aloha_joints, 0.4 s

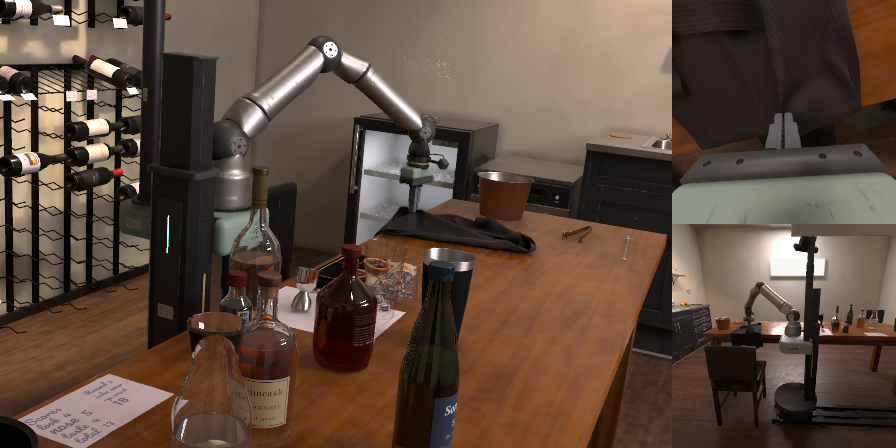R joints 18 48 -27 86 25 52 48, 524 -337 823, 0 0 -100, -98 18 0, 2. Torso joints 460. Base. Camera -1702 -1170 1331, 87 42 -24, 45 -89 8
[0.306, 0.833, -0.463, 1.503, 0.432, 0.913, 0.846, 0.02, 0.460, 0.000, 0.000, 0.000]

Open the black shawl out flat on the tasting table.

[0.306, 0.777, -0.463, 1.569, 0.421, 0.895, 0.806, 0.00, 0.460, 0.000, 0.000, 0.000]
